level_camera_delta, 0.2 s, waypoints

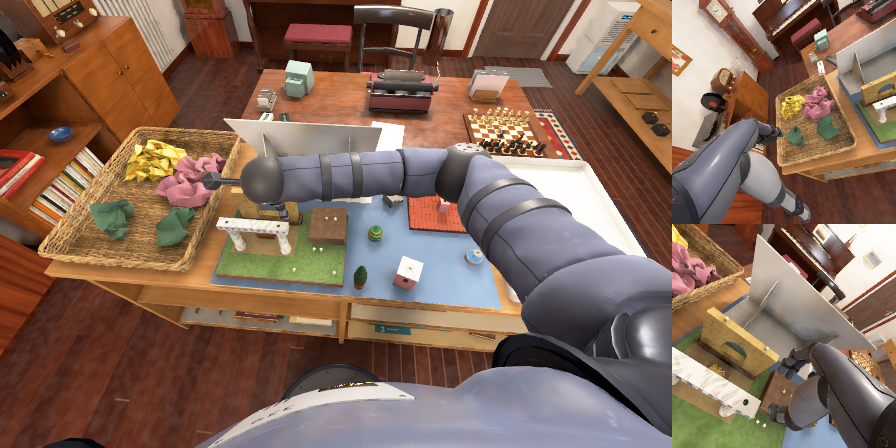R -113 498 387, 1 100 0, 8 0 100, 42, tips 15 18 124, 24 75 126, 6 75 125, -10 41 66, -22 39 60. L -523 242 177, 0 100 0, 20 0 -98, 96, tips 15 12 123, 21 -106 124, 4 -106 125, -13 -107 122, -28 -104 102. Base. Head -11 56. Camera 706, 0 83 56, 100 0 0

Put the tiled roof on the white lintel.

R544500508500500500501t500500500i500500500m500500500r500500500l500500500 L499500500 B500500500
